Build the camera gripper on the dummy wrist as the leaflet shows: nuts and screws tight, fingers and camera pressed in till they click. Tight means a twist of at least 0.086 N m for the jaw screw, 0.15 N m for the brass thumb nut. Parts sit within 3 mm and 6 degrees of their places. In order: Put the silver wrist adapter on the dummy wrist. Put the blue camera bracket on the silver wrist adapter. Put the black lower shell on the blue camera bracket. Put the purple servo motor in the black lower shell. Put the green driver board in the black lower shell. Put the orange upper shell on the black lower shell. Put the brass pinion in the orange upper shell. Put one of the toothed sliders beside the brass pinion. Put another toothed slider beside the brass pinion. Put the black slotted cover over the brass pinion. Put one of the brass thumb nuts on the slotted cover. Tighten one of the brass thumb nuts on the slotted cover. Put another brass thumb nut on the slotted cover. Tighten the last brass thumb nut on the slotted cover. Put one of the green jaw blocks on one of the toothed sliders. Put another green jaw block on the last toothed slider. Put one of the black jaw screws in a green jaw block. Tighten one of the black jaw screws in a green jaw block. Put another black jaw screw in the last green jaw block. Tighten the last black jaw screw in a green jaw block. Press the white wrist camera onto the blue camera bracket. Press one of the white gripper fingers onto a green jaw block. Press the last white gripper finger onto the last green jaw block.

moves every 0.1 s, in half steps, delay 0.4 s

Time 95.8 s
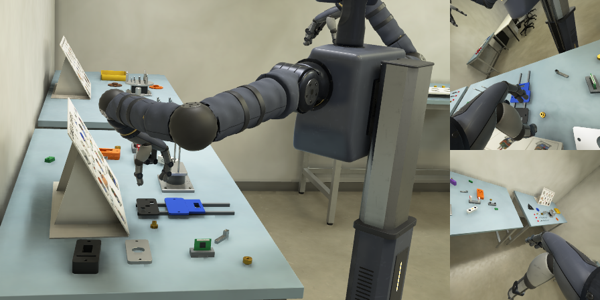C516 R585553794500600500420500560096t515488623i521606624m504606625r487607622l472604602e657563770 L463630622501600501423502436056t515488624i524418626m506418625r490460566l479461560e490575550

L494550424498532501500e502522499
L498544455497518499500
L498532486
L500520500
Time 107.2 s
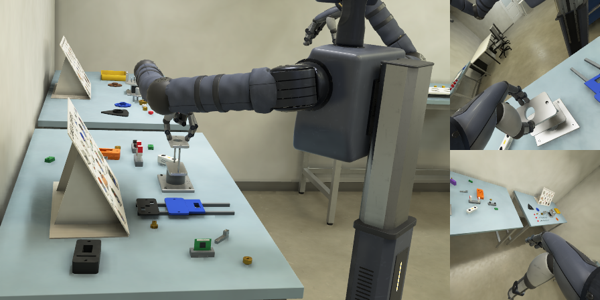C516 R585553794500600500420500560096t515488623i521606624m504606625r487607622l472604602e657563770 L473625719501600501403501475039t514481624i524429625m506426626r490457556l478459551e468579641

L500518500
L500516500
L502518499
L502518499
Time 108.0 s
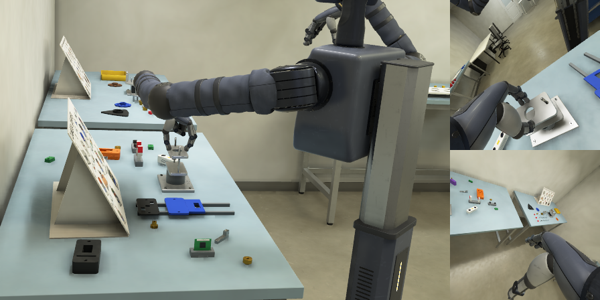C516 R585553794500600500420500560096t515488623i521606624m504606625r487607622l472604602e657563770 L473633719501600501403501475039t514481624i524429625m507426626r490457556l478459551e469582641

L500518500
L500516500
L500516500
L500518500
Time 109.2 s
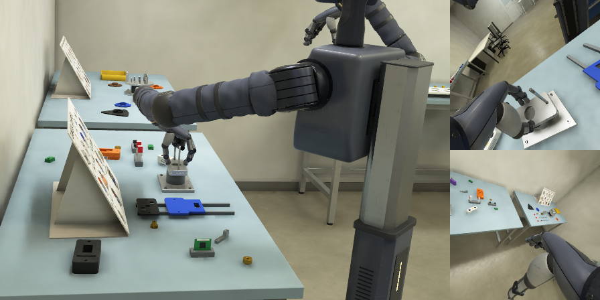C516 R585553794500600500420500560096t515488623i521606624m504606625r487607622l472604602e657563770 L473644719501600501403502475039t514481624i524429625m507426626r490457556l478459551e471588643

Lt502492499i500500499m500503499r500502503l500500503
Lt501501500i500494500m500497499r500501505l501502507
Lt501505500i500492500m500495500r500502505
Lt501506500i500492501m500494500r500501504l500501503
Lt501507500i500496500m500496500r500500502l500500502
Lt501504500m500499500r500500502l500500502
Lt500501500r500500502
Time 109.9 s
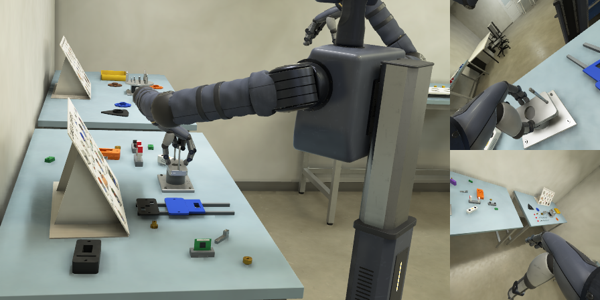C516 R585553794500600500420500560096t515488623i521606624m504606625r487607622l472604602e657563770 L473644719501600501403501475041t514481624i523426625m507424625r490458560l479460555e471588643

Lt500499500r500500502
Lr500500502
hold
hold
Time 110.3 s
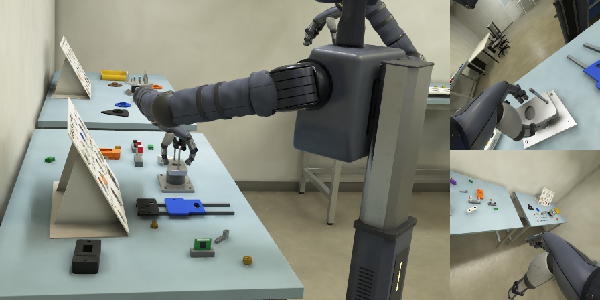C516 R585553794500600500420500560096t515488623i521606624m504606625r487607622l472604602e657563770 L473644719501600501403501475053t515488624i524420625m506420625r490459564l479461559e471588643

L499474498
L499446498e488472492
L500420500e485458491
L502408499e487456495
L502410499e489458496
L499430498
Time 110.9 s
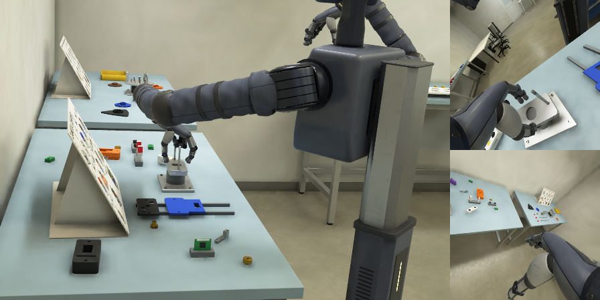C516 R585553795500600500420500560096t515488623i521606624m504606625r487607622l472604602e657563770 L472641719501600501403501475052t515487624i524420625m506420625r490459566l479461559e470587642

L500462500
L500488500
L500500500
hold
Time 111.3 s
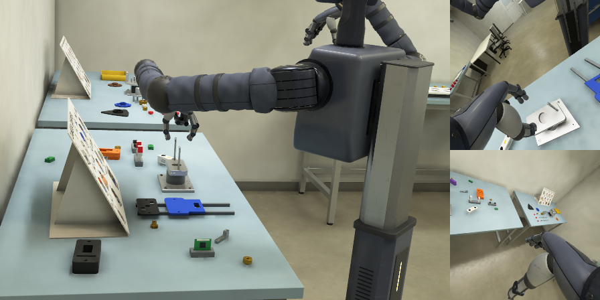C516 R585553794500600500420500560096t515488623i521606624m504606625r487607622l472604602e657563770 L473622719501600501403501475052t515487624i524420625m506420625r490459566l479461559e467578641

hold
Lt499505501i500492500m500497500r500501502
Lt498521499i500476496m499484498r499500513l501501507
Lt499536492i498464490m499465492r496477541l499495529
Lt500539486i498460483m498457486r494436545l494461545
Lt501529484m498469487r497418526l489422523
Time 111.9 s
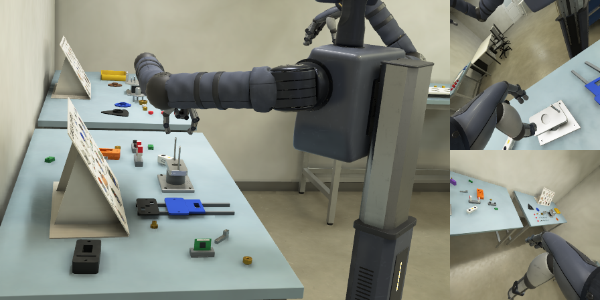C516 R585553794500600500420500560096t515488623i521606624m504606625r487607622l472604602e657563770 L473619719501600501403501475052t515487624i524420625m506420625r490459566l479461559e467576641

Lt500516489i499485491l491422497
Lt501506494m499492494r503471492l498453482
Lt500503497r502486493l500483485
L500502496t500497503i500506505m500504504r501498502l503504504
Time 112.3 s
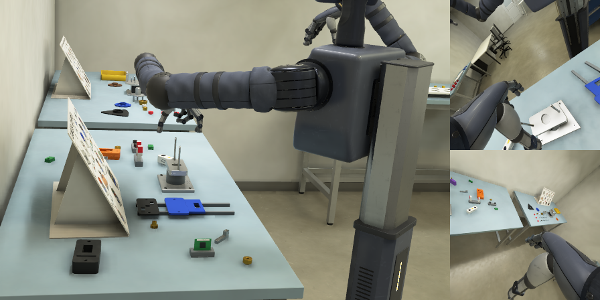C516 R585553794500600500420500560096t515488623i521606624m504606625r487607622l472604602e657563770 L473619719501600501403501475096t514520619i522385616m505388619r487440606l477455590e467576641

L504514470t500489509i500514511m500512510r500507508l503508508
L510526441t500488509i500515511r500511509
L513538414500502500500t500489507i500515510m500512509r500513509l501510508
L516544400t500493504i500508505m500505504r500506504l500505504
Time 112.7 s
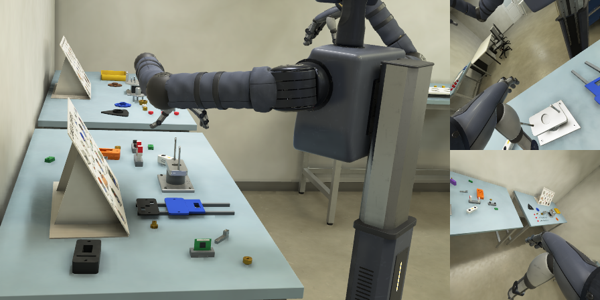C516 R585553794500600500420500560096t515488623i521606624m504606625r487607622l472604602e657563770 L473619719501600501403501475096t515536607i521370608m504370608r487376608l469379588e467576641

L518548394499502498500i500505503m500505503r500506503l500504503
L519548396t500497502m500504502e497518397
L519548396499502498500t500496502m500504502r500502501l500501501e502512399
L519548396499504498500t500497500i500504501m500505501e509510400
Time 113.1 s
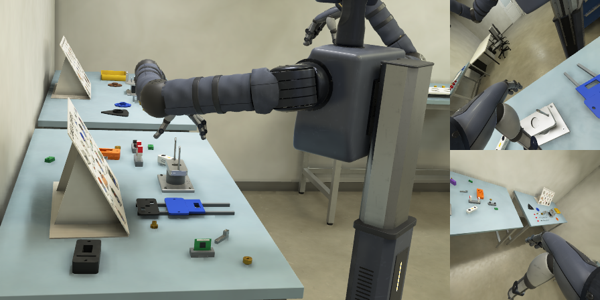C516 R585553795500600500420500560096t515488623i521606624m504606625r487607622l472604602e657563770 L475624708501600501403501476096t515524616i521385619m504382619r488383616l472387596e464580629

L519548396t500503499i500500499m500501501e516510404
L516548400499502498500t500499500i500499499e520504409
L512546421t500499501m500499500e518504431
L508542449499502498500i500499500e514504457
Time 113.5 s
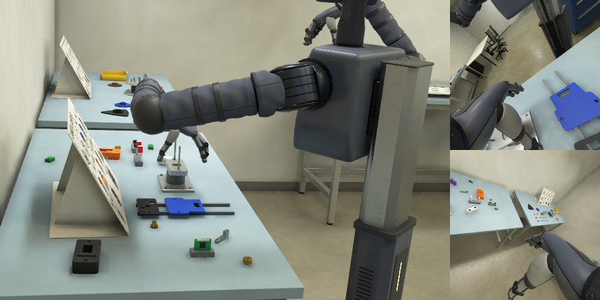C516 R585553794500600500420500560096t515488623i521606624m504606625r487607622l472604602e657563770 L479635686501600501403501477096t515519620i521390622m504389623r488389619l472391599e464584606

L505538476
L501530493
L500516500
hold
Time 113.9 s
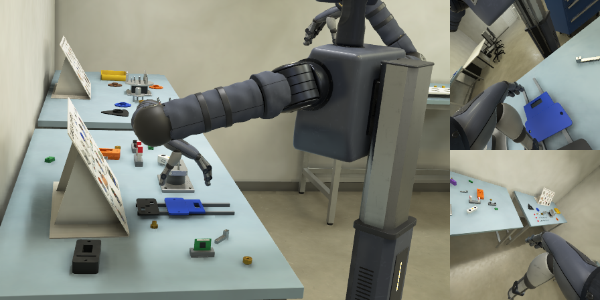C516 R585553794500600500420500560096t515488623i521606624m504606625r487607622l472604602e657563770 L483645666502600501402502479096t515517620i521390622m504390623r488389619l472392600e468586587

hold
hold
hold
L498516501
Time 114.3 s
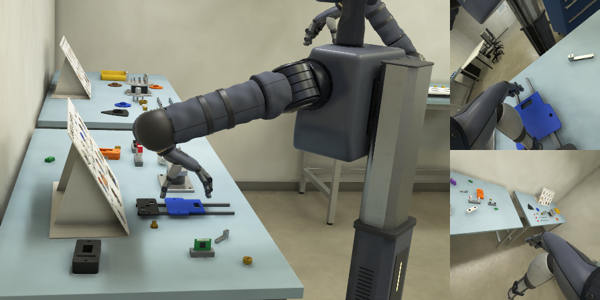C516 R585553795500600500420500560096t515488623i521606624m504606625r487607622l472604602e657563770 L483651662502600501402503479096t515517621i521390622m504390623r488389619l472392600e469587585

L498530501
L498532501
L500524500
L500522500
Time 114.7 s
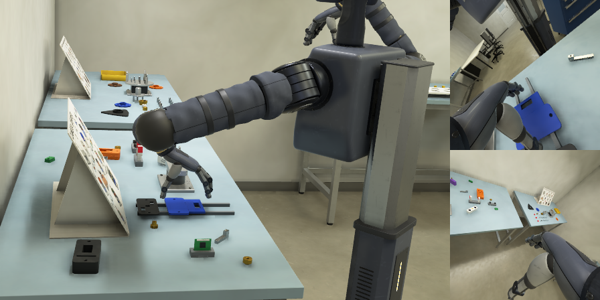C516 R585553794500600500420500560096t515488623i521606624m504606625r487607622l472604602e657563770 L483651662502600501402503479096t515517621i521390622m504390623r488389619l472392600e469587585

L500518500
L502512499
hold
hold
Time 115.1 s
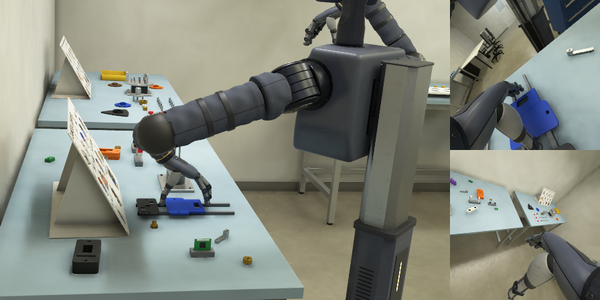C516 R585553794500600500420500560096t515488623i521606624m504606625r487607622l472604602e657563770 L483657663503600501402503479096t515517621i521390622m504390623r488389619l472392600e470590587

hold
Lt500495502i500505502m500505502r500505502l500507504
hold
Lt500496502i500504502r500505502l500505503
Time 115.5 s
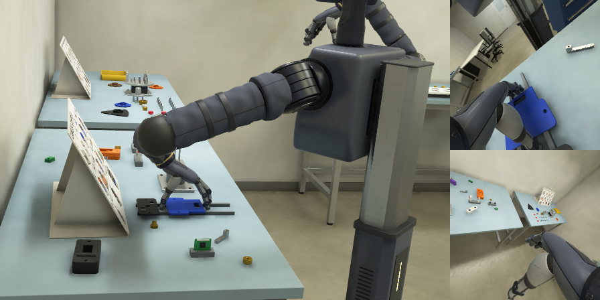C516 R585553794500600500420500560096t515488623i521606624m504606625r487607622l472604602e657563770 L483660663502600501402503479096t515517621i521390622m504390623r488389619l472392600e470591587

Lt500498501i500502501m500504500r500504501l501500500
Lt500498501i500502501m500506500r500506500l500499500
Lt500497501
Lt500501500m500500501r500501500
Li500502501r500499500l500502501
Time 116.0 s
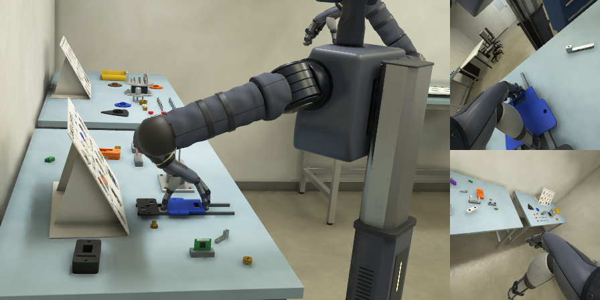C516 R585553794500600500420500560096t515488623i521606624m504606625r487607622l472604602e657563770 L483660663502600501402503479096t515512623i521394624m504395625r488394621l472398603e470591587

Li500508501l501503502
Lt500498500i500506501r500501500
Lt500490503i500505501m500502500l500504502
Lt500479505i500506502m500505500r500503501
Lt500475505i499510502m500506500r500504501
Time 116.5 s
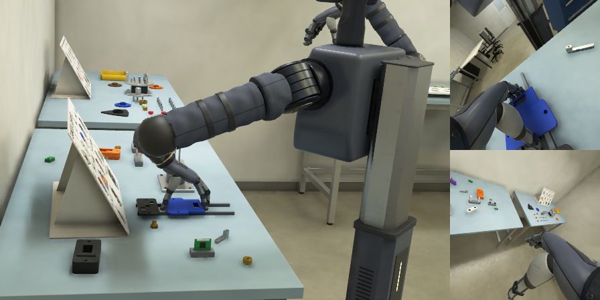C516 R585553794500600500420500560096t515488623i521606624m504606625r487607622l472604602e657563770 L483660663502600501402502479096t515514622i521396625m504397625r488397621l472398603e470591587

Lt501478504i499513503
Lr500503501
L500494500i500513503m500506501
L500482500
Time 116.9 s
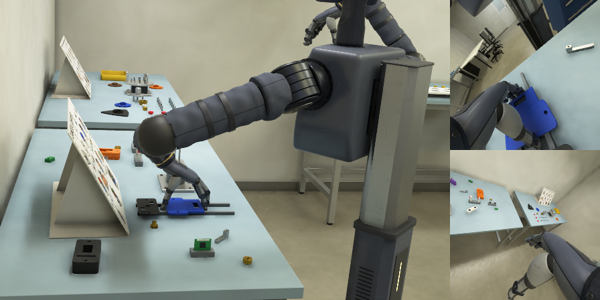C516 R585553794500600500420500560096t515488623i521606624m504606625r487607622l472604602e657563770 L483660663502600501402502479096t515512623i521398625m504398625r488398621l472403606e470591587

L497462499t500480504
L499440498
L500418500499498498500e491462489
L501396502
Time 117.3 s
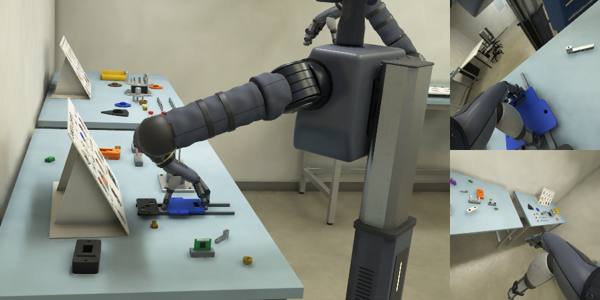C516 R585553794500600500420500560096t515488623i521606624m504606625r487607622l472604602e657563770 L483659663502600501402502479096t516511623i521397625m504398626r487398622l472404607e470591587

L500382504
L499380509
L498400536t499479504r500502500
L494436577500500500500
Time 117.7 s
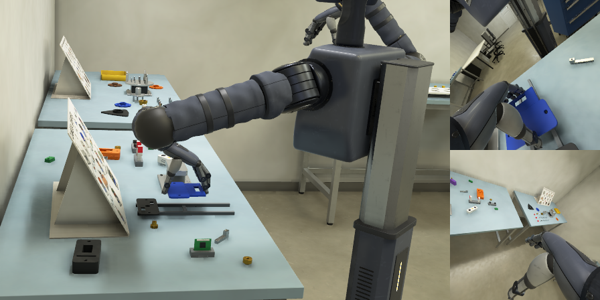C516 R585553794500600500420500560096t515488623i521606624m504606625r487607622l472604602e657563770 L483645662503600501402503479096t516511623i521398625m504398626r487398622l472404607e469586585

L490468609e476496606
L489488622
L492498623
L494502622
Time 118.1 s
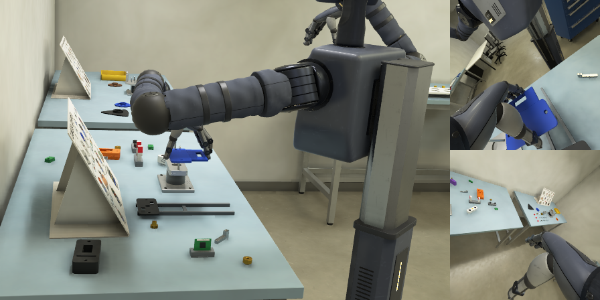C516 R585553794500600500420500560096t515488623i521606624m504606625r487607622l472604602e657563770 L483622668503600501402503479096t516511623i521398625m504398626r487398622l472404607e466579587

L491500621t499480504r501503501
L491500621e520486624
L494508607
L495520580
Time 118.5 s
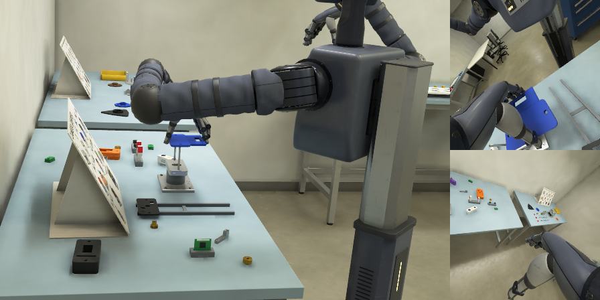C516 R585553795500600500420500560096t515488623i521606624m504606625r487607622l472604602e657563770 L480619693503600500402503479096t515511623i521398625m504398626r487398622l472404607e462579611

L496530545
L496530517
L496522502
hold
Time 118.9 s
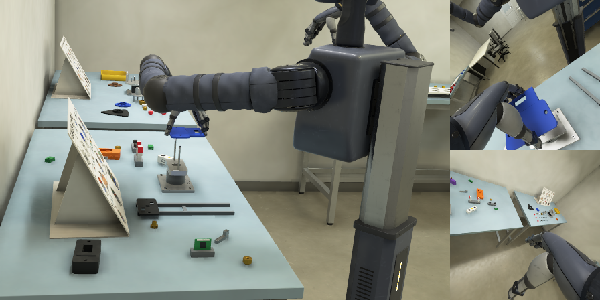C516 R585553795500600500420500560096t515488623i521606624m504606625r487607622l472604602e657563770 L478620717504600500402503479096t515512623i521398625m504398626r488398622l472404607e466577637

L500502500501500502500
hold
hold
hold
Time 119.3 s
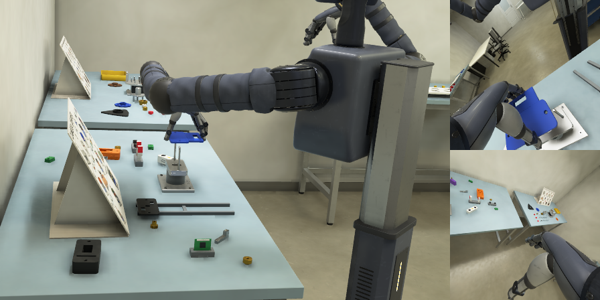C516 R585553794500600500420500560096t515488623i521606624m504606625r487607622l472604602e657563770 L478625721503600500402503479096t515512623i521398625m504398626r488398622l472404607e469579644

hold
hold
hold
Lt500480504m501506500r499502500
hold
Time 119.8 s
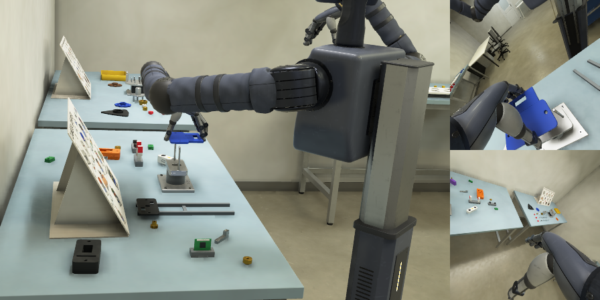C516 R585553794500600500420500560096t515488623i521606624m504606625r487607622l472604602e657563770 L478625721502600501402502479096t515512623i521398625m504398626r488398622l472404607e469579644

hold
L501500493
L504502485500502500500t501480504r500503501
L503502481
L504500483
L502502490
